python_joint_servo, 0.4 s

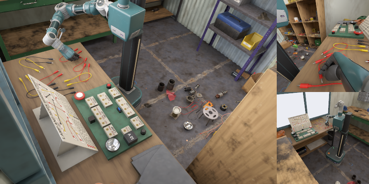R joints 51 61 -65 104 124 -80 -34, 344 -139 799, -66 12 -74, 17 98 0, 0, tips 8 49 121, 19 39 121, 7 43 73, -10 40 65, -21 39 59. Torso joints 581. Base. Camera 1071 848 1791, -58 -34 -74, -63 77 14
arm.servo_j([0.885, 1.061, -1.132, 1.808, 2.161, -1.400, -0.587])
arm.gripper.move(0.000)
arm.move_thumb(0.008, 0.049, 0.121)
arm.move_index(0.019, 0.039, 0.121)
arm.move_middle(0.007, 0.043, 0.073)
arm.move_ring(-0.010, 0.040, 0.065)
arm.move_little(-0.021, 0.039, 0.059)
torso.move(0.581)
base.move(0.000, 0.000, 0.000)

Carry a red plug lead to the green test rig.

arm.servo_j([0.896, 1.072, -1.122, 1.828, 2.172, -1.410, -0.568])
arm.gripper.move(0.015)
arm.move_thumb(0.015, 0.028, 0.125)
arm.move_index(0.015, 0.071, 0.125)
arm.move_middle(0.007, 0.043, 0.075)
arm.move_ring(-0.010, 0.040, 0.066)
arm.move_little(-0.021, 0.039, 0.060)
